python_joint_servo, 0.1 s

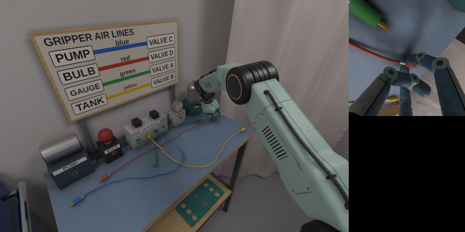R joints 39 47 65 -19 53 79, 447 -491 17, -12 -38 -92, -26 -88 40, 19, tips 0 28 101, 11 1 142, -12 2 142. Torso joints 200. Base. Camera 142 269 564, 51 -66 -55, -80 -60 -3
arm.servo_j([0.673, 0.819, 1.127, -0.337, 0.932, 1.384])
arm.gripper.move(0.019)
arm.move_thumb(0.000, 0.028, 0.101)
arm.move_index(0.011, 0.001, 0.142)
arm.move_middle(-0.012, 0.002, 0.142)
torso.move(0.200)
base.move(0.000, 0.000, 0.000)

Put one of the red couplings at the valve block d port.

arm.servo_j([0.671, 0.743, 1.189, -0.333, 0.939, 1.363])
arm.gripper.move(0.004)
arm.move_index(-0.007, -0.001, 0.131)
arm.move_middle(0.008, 0.000, 0.132)
